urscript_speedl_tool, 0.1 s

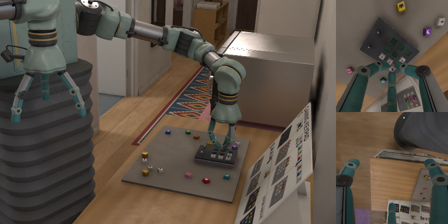R -263 370 893, 0 100 0, 65 0 76, 142, tips 0 -82 147, 71 41 147, -71 41 147. L 203 614 1216, 0 100 0, 62 0 78, 15, tips 0 16 146, 13 -8 146, -13 -8 147. Base. Camera 690, 1 38 92, 100 -4 0

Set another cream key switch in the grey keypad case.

speedl(in_tool([0.000, 0.000, 0.000, 0.00, 0.00, 0.00]), a=5) # right
rq_move(0) # right
set_thumb([0.000, 0.000, 0.000]) # right
set_index([0.000, 0.000, 0.000]) # right
set_middle([0.000, 0.000, 0.000]) # right
speedl(in_tool([0.020, 0.030, 0.032, -0.02, 0.05, -0.23]), a=5) # left
rq_move(254) # left
set_thumb([0.000, 0.000, 0.000]) # left
set_index([0.000, 0.000, 0.000]) # left
set_middle([0.000, 0.000, 0.000]) # left
set_base([0.000, 0.000, 0.00])
